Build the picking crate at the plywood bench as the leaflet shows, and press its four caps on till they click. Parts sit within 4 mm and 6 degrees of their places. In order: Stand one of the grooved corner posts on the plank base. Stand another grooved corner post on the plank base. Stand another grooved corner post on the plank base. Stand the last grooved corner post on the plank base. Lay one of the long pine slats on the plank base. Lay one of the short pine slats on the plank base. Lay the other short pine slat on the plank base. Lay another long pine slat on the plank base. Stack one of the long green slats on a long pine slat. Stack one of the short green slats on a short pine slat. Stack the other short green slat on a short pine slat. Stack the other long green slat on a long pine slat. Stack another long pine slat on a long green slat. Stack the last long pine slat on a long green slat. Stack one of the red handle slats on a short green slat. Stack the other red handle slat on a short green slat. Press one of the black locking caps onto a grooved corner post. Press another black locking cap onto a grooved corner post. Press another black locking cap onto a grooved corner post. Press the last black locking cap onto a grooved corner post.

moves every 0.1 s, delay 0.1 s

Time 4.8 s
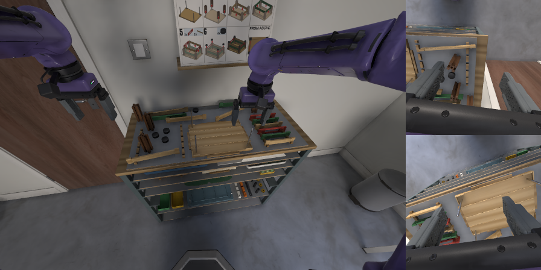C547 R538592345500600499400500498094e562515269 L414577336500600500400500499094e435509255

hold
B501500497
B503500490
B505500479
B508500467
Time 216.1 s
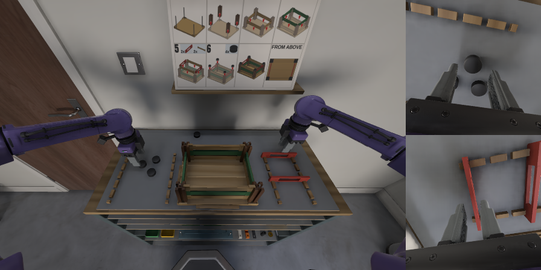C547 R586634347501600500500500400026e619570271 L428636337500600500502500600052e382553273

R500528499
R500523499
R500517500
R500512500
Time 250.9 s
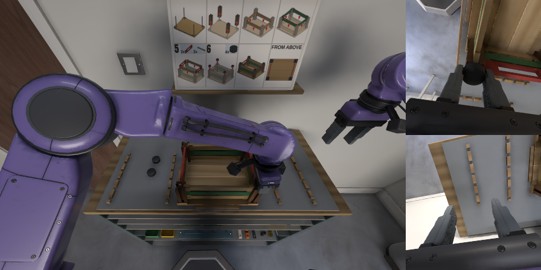C547 R603590322500600499400500501059e628563248 L544616298517598500501500600035e456534284

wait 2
L500503501
L500504501
L501505501
L501506501
L501507501
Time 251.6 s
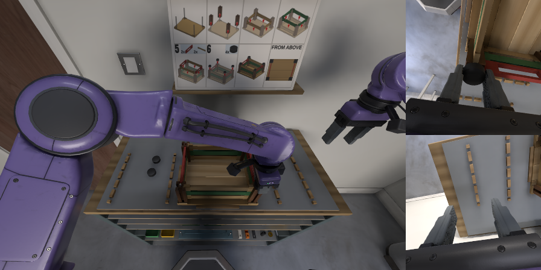C547 R603590322500600499400500501059e628563248 L544617299518598500501500600035e457534285

L501508500
L501508501
L501509501e500505504
Le500505504
hold
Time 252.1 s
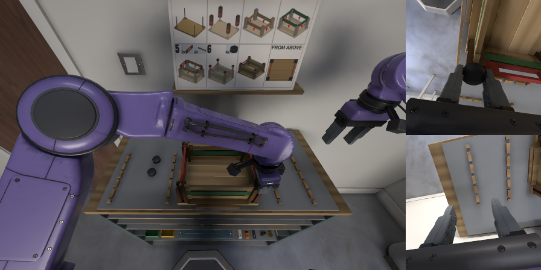C547 R603590322500600499400500501059e628563248 L544617299518598500501500600035e457535286

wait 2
L501510501
L501511501
L501512501
hold
L501513501
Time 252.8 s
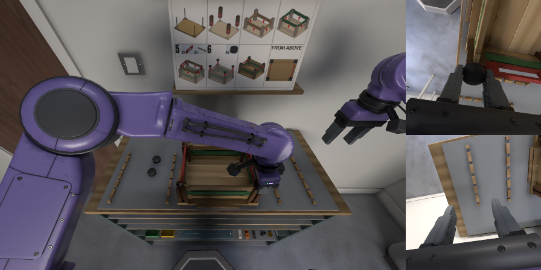C547 R603590323500600499400500501059e628563249 L544617299518598500501499600035e457535286

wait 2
L501510501
L501507501
L500504501
L500501501
L500500501
L500498501
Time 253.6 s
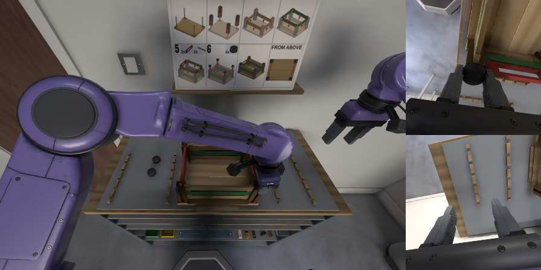C547 R603590322500600499400500501059e628563248 L544617299518598500501500600035e456535285

hold
R499500501 L500497501
hold
hold
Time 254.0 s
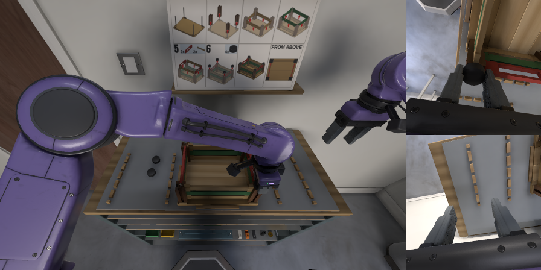C547 R602590322500600499400500501059e628563248 L543617298518598500501500600035e456534285

hold
L499498500
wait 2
R500500499 L500500499
L500501499500500500514
L500501499500500500513
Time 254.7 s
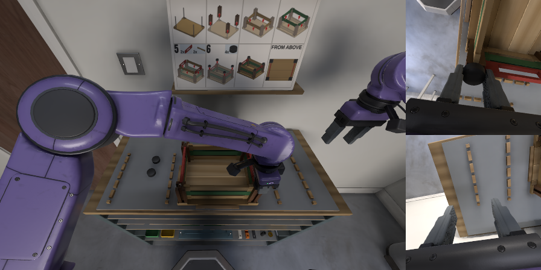C547 R603590322500600499400500501059e628563248 L544617299518598500501500600048e456535285

hold
hold
hold
L499498500
L499494500
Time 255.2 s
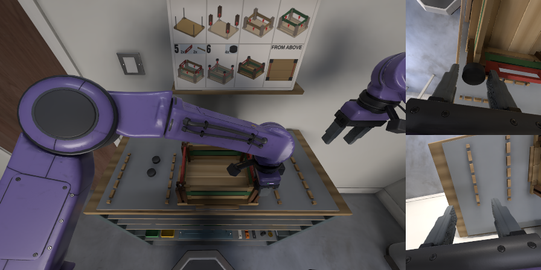C547 R603590322500600499400500501059e628563248 L544617298518598500501500600048e456535285

L499487500
L500483500
L500480500
L500480500
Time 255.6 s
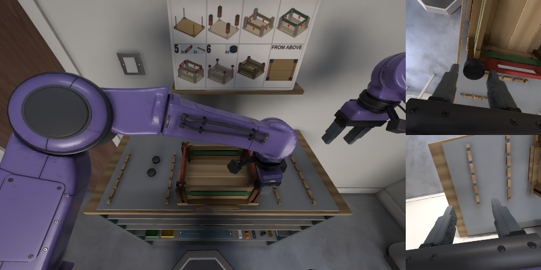C547 R603590322500600499400500501059e628563248 L544612299518598500501500600048e455533284

L499483500
L499487500
hold
hold
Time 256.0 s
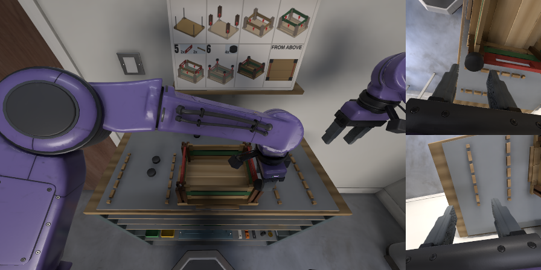C547 R603590322500600499400500501059e628563248 L543607299518598500501500600048e454531283

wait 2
L497500501
L494500503
L488500505
L482500506
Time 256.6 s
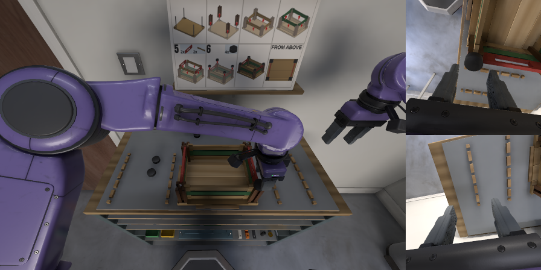C547 R603590322500600499400500501059e628563248 L542607299518598500501500600048e453531283

L475500508500500499500
L470500511e469499506
L462500515500500499500
L455500518500500499500
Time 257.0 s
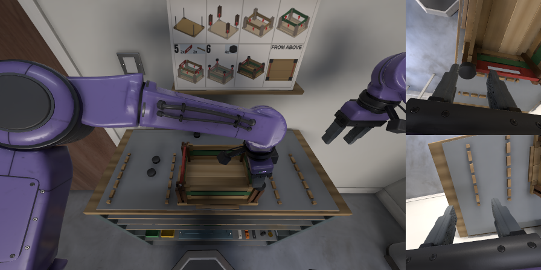C547 R603590322500600499400500501059e628563248 L534607302519598500501500600048e443530285

L447500520500500499500
L442501521500500499500
L440501522500500499500e444507499
L441502523500500499500
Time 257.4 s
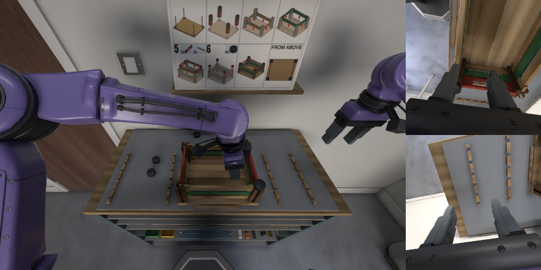C547 R603590322500600499400500500059e628563248 L517607309520598500501500600048e426530285

L441504524500500499500
L441505525499500499504
L441504525499500499500
L440504524500500499500e453518488
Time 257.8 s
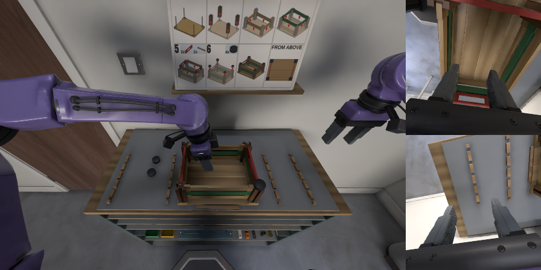C547 R603590322500600499400500501059e628563248 L497608317523597500501500600052e409535283

L440505523500500499500e455520487
L439508523500500499500
L440510524
L441511524500500499500
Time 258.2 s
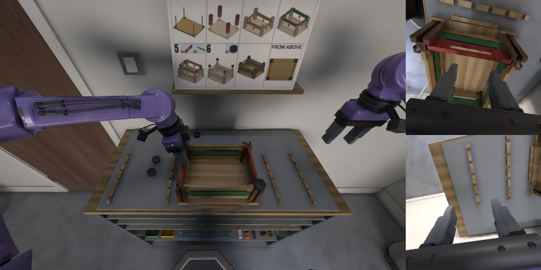C547 R603590322500600499400500501059e628563248 L477610325524597500501500600052e394541278

L444513524500500499503
L448515523e475522490
L455518521500500500495
L463521518
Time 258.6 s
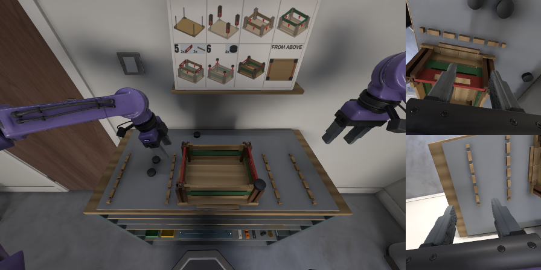C547 R603590322500600499400500501059e628563248 L459615333526597500501500600054e385549274

L472524515
L479528514
L482533514
L482539515
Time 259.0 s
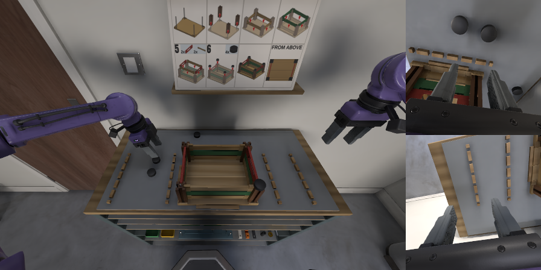C547 R603590322500600499400500501059e628563248 L449623338526597499502500600050e383554275

L484541513
L487539510
L492534506e499517506
L495528503
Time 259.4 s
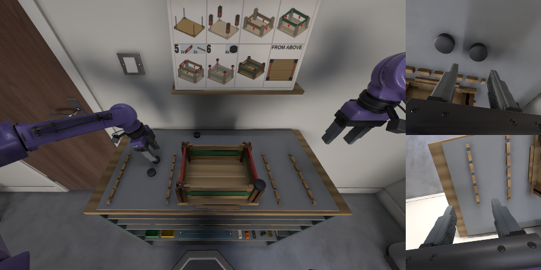C547 R603590322500600499400500501059e628563248 L444636342526597499502500600050e384559277

L498523501
L500519500
L500515500
L501510500
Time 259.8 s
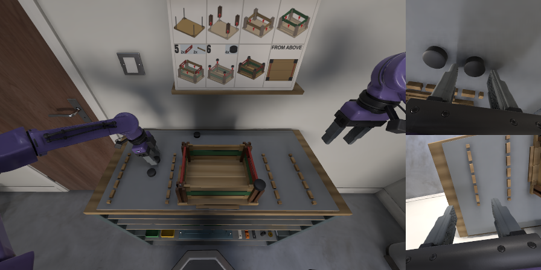C547 R603590322500600499400500501059e628563248 L444644343526597499502500600050e384562279

L500506500
hold
L500501500
hold
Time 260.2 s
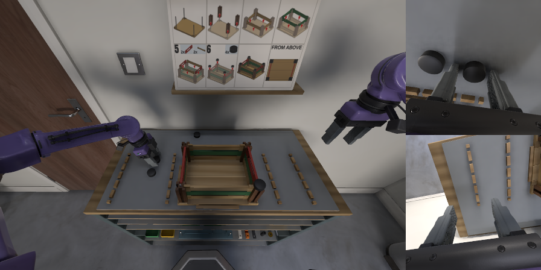C547 R603590322500600499400500501059e628563248 L444646343526597500501500600050e384563279

hold
L500501500500500500494
L500502500500500500488
hold
hold
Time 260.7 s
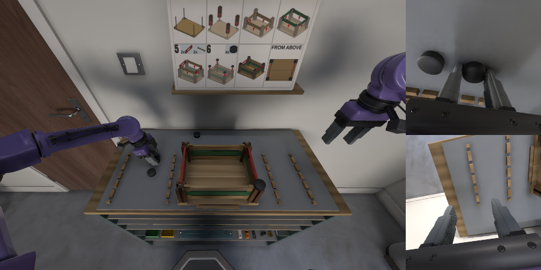C547 R603590322500600499400500501059e628563248 L444647343526597500501500600038e384563280

hold
L500500500500500500462
hold
hold
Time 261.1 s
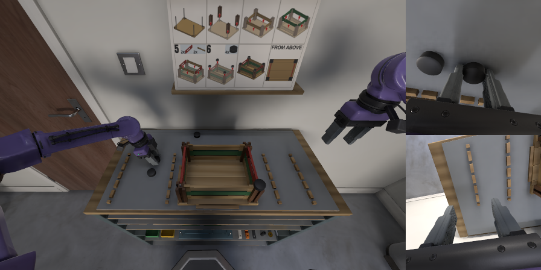C547 R603590322500600499400500501059e628563248 L444647343526597500501500600035e384563280

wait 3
L500496500
L500492501
L500484501
L500477500
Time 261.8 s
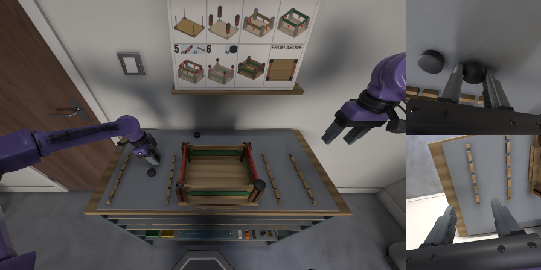C547 R603590322500600499400500501059e628563248 L444645343526597500501500600035e384562279

L502468498
L504460496
L510452492e498483490
L515447488
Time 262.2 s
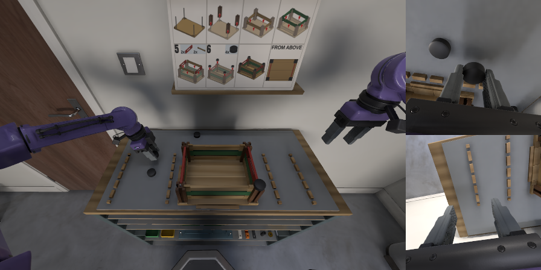C547 R603590322500600499400500501059e628563248 L445632342526597500501500600035e383557276

L520446486
L523447485
L528454486
L534462487
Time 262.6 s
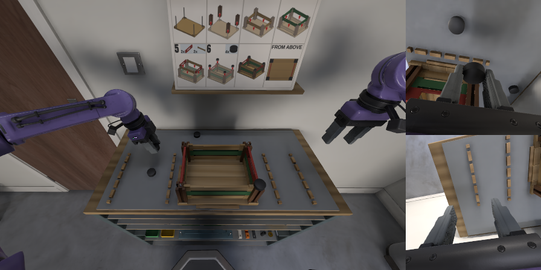C547 R603590322500600499400500501059e628563248 L452615337526597500501499600035e385549274

L543471490e520482509
L551477493
L558485495
L563491496500500499500
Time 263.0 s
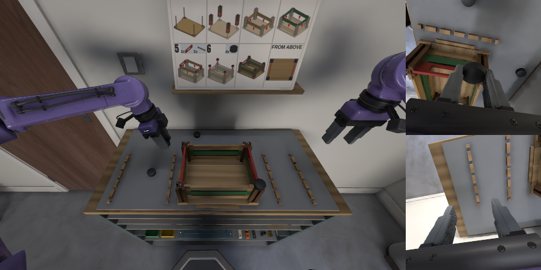C547 R603590322500600499400500501059e628563248 L468606335525597500501500600035e393542278

L566498497
L568501500e547493525
L569503503e551498525
R500500500 L569504505e554501524
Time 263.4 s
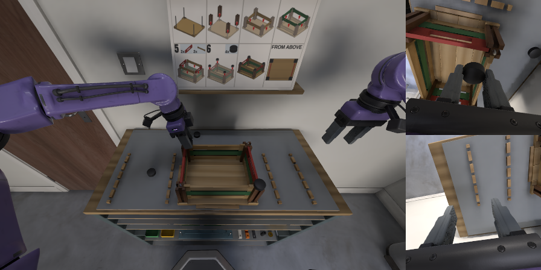C547 R603590322500600499400500501059e628563248 L490606334525597499501500600035e409539286

L569504507e557504521
L569503508
L568502510
L567501511
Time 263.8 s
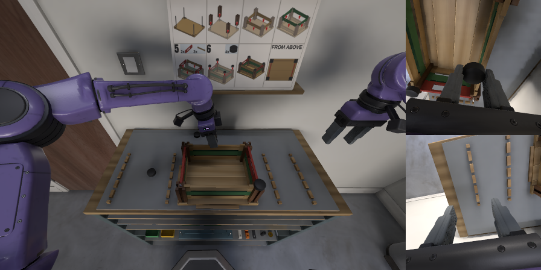C547 R603590322500600499400500501059e628563248 L513607337525597499502501600035e429541292

L563500512
L559500512
L552500511
L545501509
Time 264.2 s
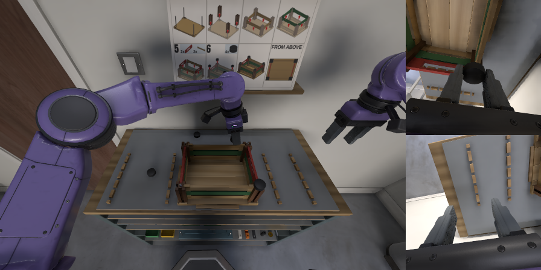C547 R603590322500600499400500501059e628563248 L533607341525597499502501600035e450546294

L535503507
L526506505
L516510504
L508512502
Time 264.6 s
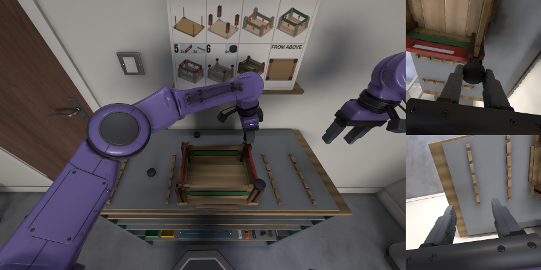C547 R603590322500600499400500501059e628563248 L543609342526597499501500600035e461552293

L503512502e501509503
L500510501
hold
hold
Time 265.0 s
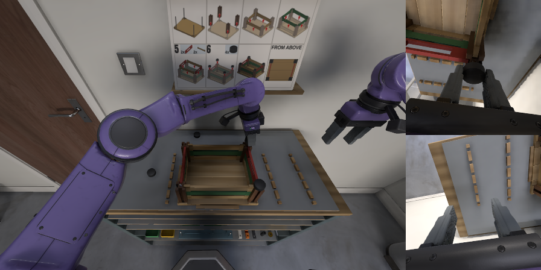C547 R603590322500600499400500501059e628563248 L544613343526597500501500600035e462554294

L499501500
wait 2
L499501500
hold
L499503500
L500504499
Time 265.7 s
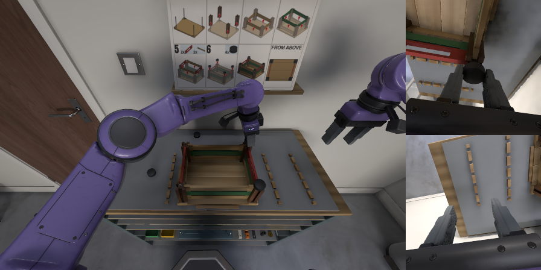C547 R603590322500600499400500501059e628563248 L544613343526597500501500600035e462555294

L500505499
L500505499
L499505500
L499505500
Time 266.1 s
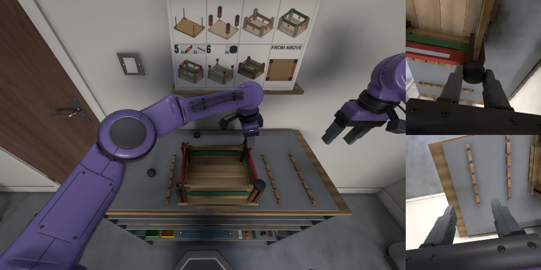C547 R603590322500600499400500501059e628563248 L544615343526597500501500600035e461555294

L499506500
L500505499
hold
hold
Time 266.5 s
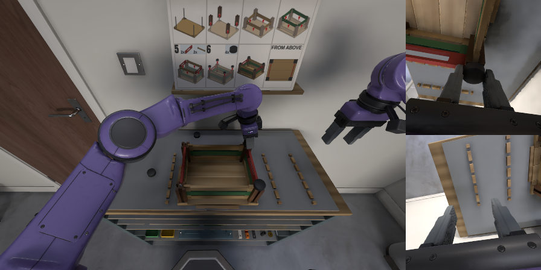C547 R603590322500600499400500501059e628563248 L544616343526597500501500600035e461555294

hold
L500502500
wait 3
L500504500
L501505500
L501506500
L501507500
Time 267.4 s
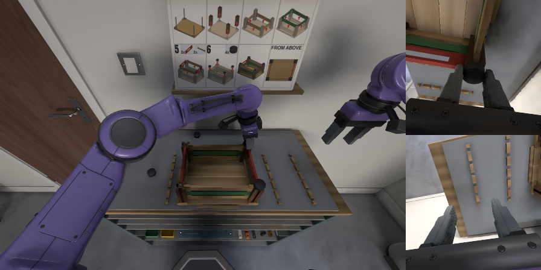C547 R603590322500600499400500501059e628563248 L544617343526596500501500600035e461556295

L501508500
L501509500
L501510500
L501511500
